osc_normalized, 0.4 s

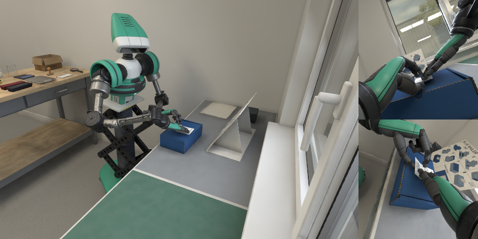R 507 -198 59, 3 7 -100, 30 95 8, 29, tips 55 104 75, 27 141 100, 5 155 100, -18 145 97, -40 123 85. L 484 -102 104, 80 -25 -55, -59 -11 -80, 19, tips 14 -28 124, 24 -62 125, 7 -63 125, -10 -41 61, -22 -40 55. Base. Camera 1042 -1139 710, -42 80 -44, 88 48 3

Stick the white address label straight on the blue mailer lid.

[0.003, 0.012, -0.151, 0.076, -0.021, 0.000, 0.63, 0.000, 0.000, 0.000, 0.000, 0.006, -0.008, 0.000, 0.000, 0.000, 0.000, 0.000, 0.000, 0.000, 0.000, 0.000, -0.042, 0.000, 0.000, 0.000, 0.000, 0.000, 0.61, 0.002, -0.006, 0.000, 0.000, 0.000, 0.000, -0.006, -0.002, 0.000, 0.000, 0.004, 0.021, 0.004, 0.006, 0.019, 0.000, 0.000, 0.000]
